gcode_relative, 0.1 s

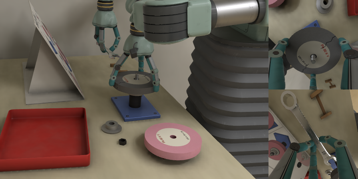R 489 -272 123, -1 0 -100, -64 77 0, 9, tips 0 -5 145, 24 12 146, -5 3 145. L 406 -3 102, 0 1 -100, 98 17 0, 142, tips 0 81 147, 68 -39 147, -69 -40 147. Base. Camera 590 954 493, -17 -90 -40, -99 16 6

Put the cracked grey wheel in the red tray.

T1 G91 G1 X-0.3 Y0.0 Z0.2 A0.0 B0.0 C0.0 S15.0
T2 G91 G1 X0.9 Y1.2 Z11.7 A0.0 B0.0 C0.0 S127.8
